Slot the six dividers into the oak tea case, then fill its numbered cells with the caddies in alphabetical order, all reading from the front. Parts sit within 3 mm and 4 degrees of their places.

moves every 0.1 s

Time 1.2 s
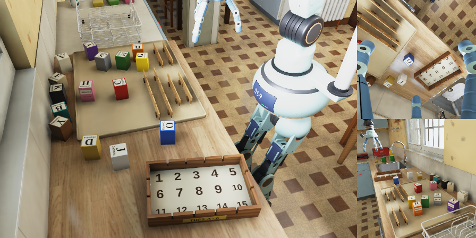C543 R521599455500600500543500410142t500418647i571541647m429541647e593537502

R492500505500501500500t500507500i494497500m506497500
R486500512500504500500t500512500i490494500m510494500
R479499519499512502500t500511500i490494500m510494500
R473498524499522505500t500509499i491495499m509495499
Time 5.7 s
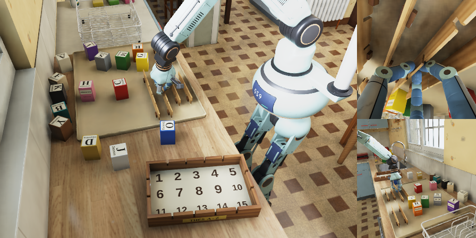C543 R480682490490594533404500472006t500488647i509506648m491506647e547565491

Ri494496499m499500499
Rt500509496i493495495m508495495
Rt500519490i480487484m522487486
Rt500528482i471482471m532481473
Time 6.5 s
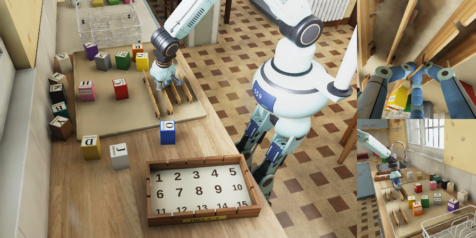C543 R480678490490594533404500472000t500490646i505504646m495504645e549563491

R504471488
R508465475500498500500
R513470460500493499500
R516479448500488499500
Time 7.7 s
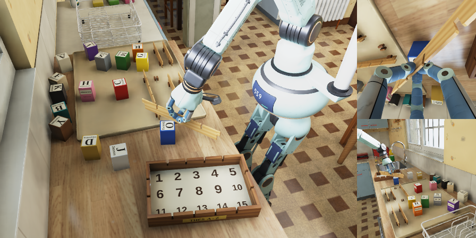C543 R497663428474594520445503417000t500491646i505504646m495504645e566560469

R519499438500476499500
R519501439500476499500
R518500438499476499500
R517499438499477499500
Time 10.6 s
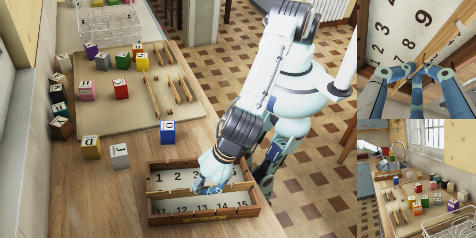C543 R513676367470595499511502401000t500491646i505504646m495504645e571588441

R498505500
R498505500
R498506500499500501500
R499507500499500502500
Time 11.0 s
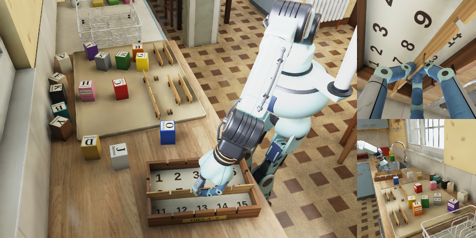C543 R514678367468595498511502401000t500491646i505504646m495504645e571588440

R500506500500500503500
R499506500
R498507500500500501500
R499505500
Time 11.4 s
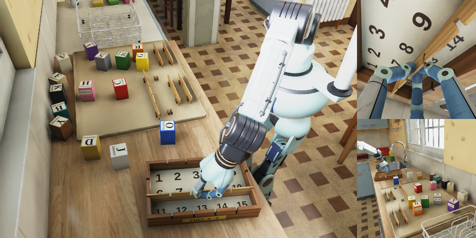C543 R513681367465594498511502401000t500491646i505504646m495504645e571589440

R499503500
hold
hold
hold
R499499500t500515492i483489487m517489488
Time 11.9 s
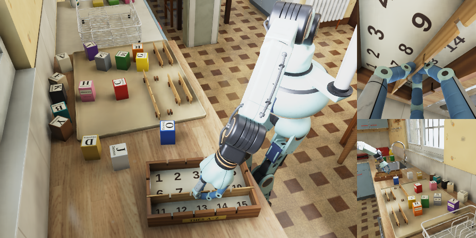C543 R513681367465594498511502401000t500491646i505504646m495504645e571589440

R499498499t500501500i499500500m501500500
R499497499t500498500i502501500m498501500
R499497499t500500499i500500499m500500499
R500494499t500499499i501500499m499500499
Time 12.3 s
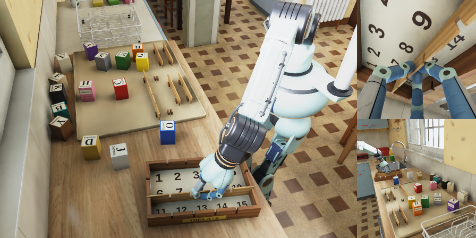C543 R513680367465594498511502401004t500488647i507506647m493506646e571589440

R500491499t500497499i502501499m497501499
R500487499t500488500i510505500m490505501
R500484500t500488500i510505500m489505501
R499482504t500494501i509504501
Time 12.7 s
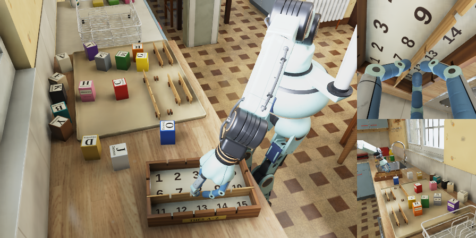C543 R513675366465594498511502401021t500478646i514509646m486509646e572587440

R496482512500501500500m495502501
R489485531500505499500
R483490548500509498500t500504500i499499501m501499501
R479493558500515496500t500508497i491494496m508495496
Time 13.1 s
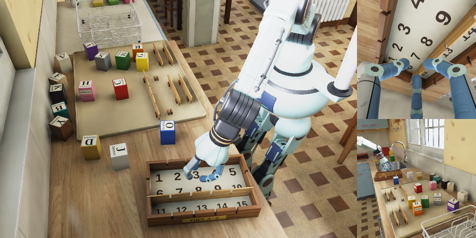C543 R509669379466594500504502400027t500478647i518511647m482511647e570577448

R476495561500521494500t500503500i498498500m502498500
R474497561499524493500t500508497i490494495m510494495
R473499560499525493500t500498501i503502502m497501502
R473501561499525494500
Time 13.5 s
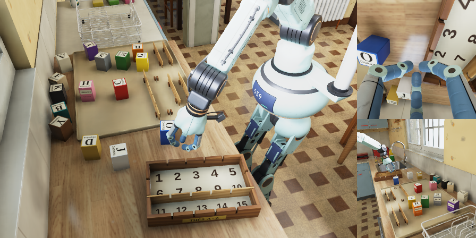C543 R498667405476597508471501404011t500485645i511506644m489506644e564569460

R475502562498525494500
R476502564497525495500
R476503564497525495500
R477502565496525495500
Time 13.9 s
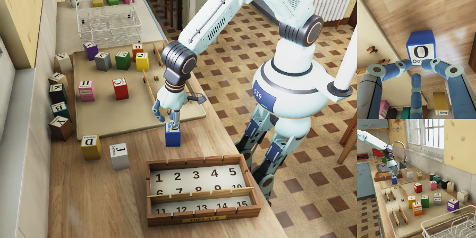C543 R488669433488599510438500422022t500481646i516509647m484509646e556566473

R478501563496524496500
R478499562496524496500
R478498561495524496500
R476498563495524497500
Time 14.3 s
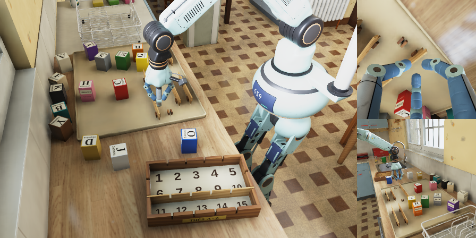C543 R480669456496600506416500445022t500481646i516509647m484509647e550564487

R475500563496522498500
R478507557497515499500
R483513546498509500500
R490516529
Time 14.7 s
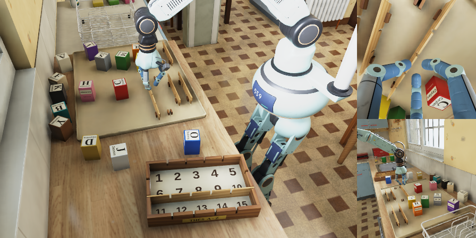C543 R469671484500600500404500471022t500481646i516509647m484509647e544566499

R495516514
R498510504
hold
hold
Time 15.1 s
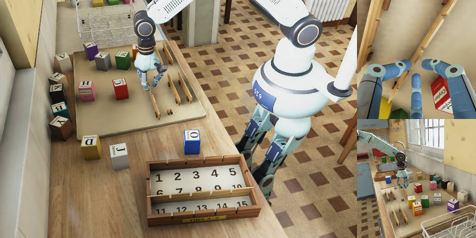C543 R468676488500600500404500472022t500481646i516509647m483509647e542568500

hold
R502509499
R503517499
R502517499
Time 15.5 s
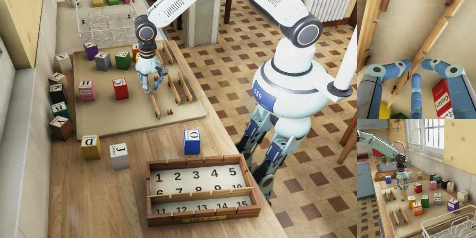C543 R469679487500600500404500472022t500481646i516509647m483509647e541569500

R501511500
R501506500
hold
hold
hold
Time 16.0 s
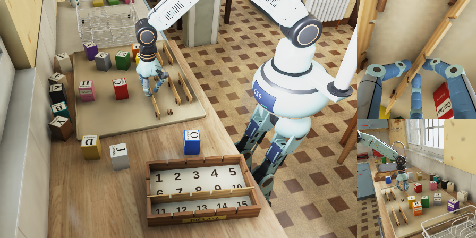C543 R469682487500600500404500472022t500481646i516509647m483509647e540571500

Rt500504500i496497500m504498500
R499500499
Rt500504500i495497500m505498500
Rt500504500i495497500m505498500
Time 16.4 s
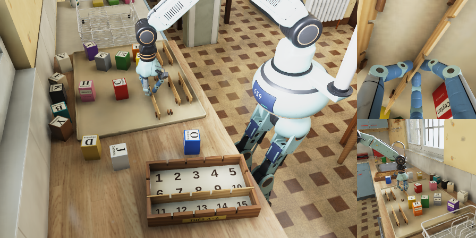C543 R469682487500600500404500472015t500485646i513507647m486508647e540571500

Rt500504500i495497500m505497500
Rt500504501i495497500m505497500
Rt500499500i494497499m505497500
Rt500502499i497498498m502499499
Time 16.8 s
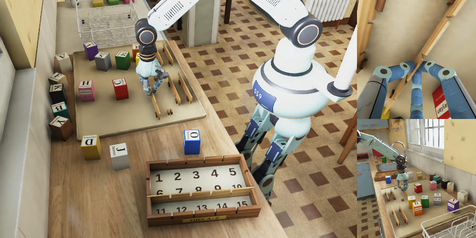C543 R469682487500600500404500472005t500487648i508505648m492505647e540571500

Rt500513493i486491490m513491490
Rt500523486i474485478m525485478
Rt500529480i468481468m532481469
Ri469481470m530482471
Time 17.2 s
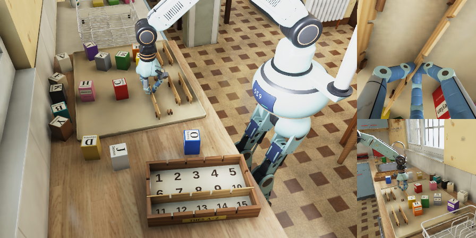C543 R469682487500600500404500472000t500490646i505504645m495504645e540571500

R500499500t500527482
R500495500t500526482
R500490499
R500484499
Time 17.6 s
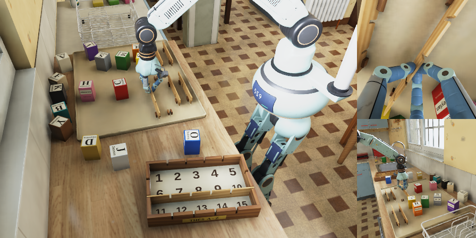C543 R469681487500600500404500472000t500490645i505504645m495504645e541570500

R501478496
R506468486
R512462474500497499500
R517465460500490499500
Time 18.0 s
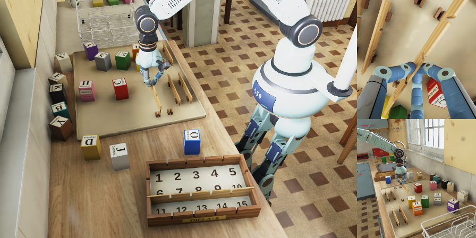C543 R470669483500600500404500471000t500490645i505504645m495504645e546564498

R520473448500483499500
R523483443500477498500
R524492443500474498500
R525497442500474498500
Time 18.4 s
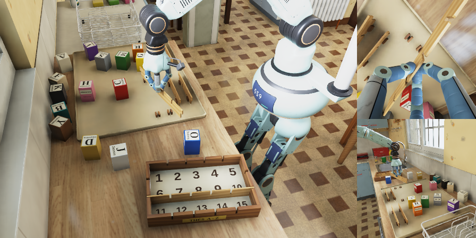C543 R479659461501600501416501446000t500490645i505504645m495504645e553561488

R525499441499474498500
R526500440500473498500
R525501442500473498500
R524500441500474498500
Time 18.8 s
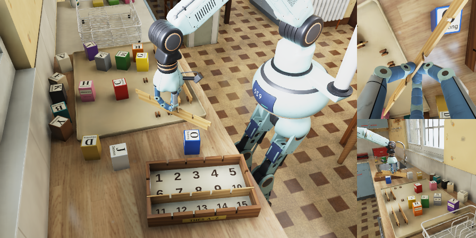C543 R492659432503600502448504415000t500490645i505504645m495504645e556564476

R523499439500474499500
R523499437500473499500
R524500437500474499500
R523503438500475499500
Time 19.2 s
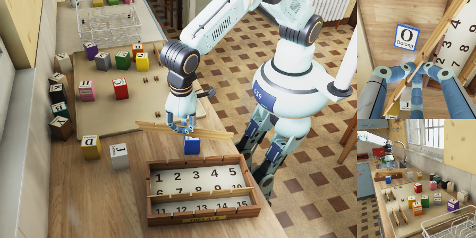C543 R502659405504600505484505401000t500490645i505504645m495504645e558572462

R521505441500477499500
R519513451500484499500
R516520460500491500500
R510522477
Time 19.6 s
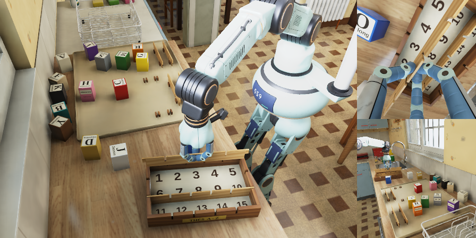C543 R510663385504600507509506401000t500490645i505504645m495504645e560588448

R505518490499499500500
R502510498
hold
hold
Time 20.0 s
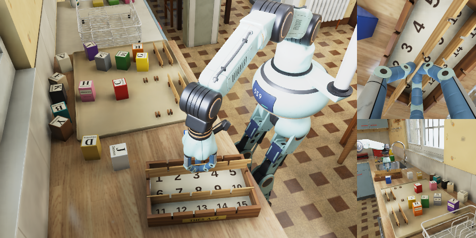C543 R512669381503600506511506401000t500490645i505504645m495504645e560591446

hold
hold
R500501501498500499500
R501502502496500499500
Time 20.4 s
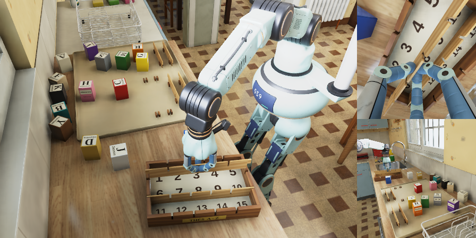C543 R512669381504600504511504401000t500490645i505504645m495504645e560590447

R501504501496500500500
R500505500
R500506500
R500506499
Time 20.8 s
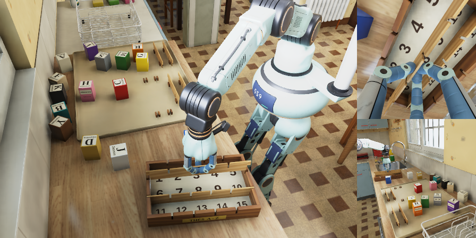C543 R512671381504600502511501401000t500490645i505504645m495504645e560588448

R501506500
R501506500
R500505500
R500506500
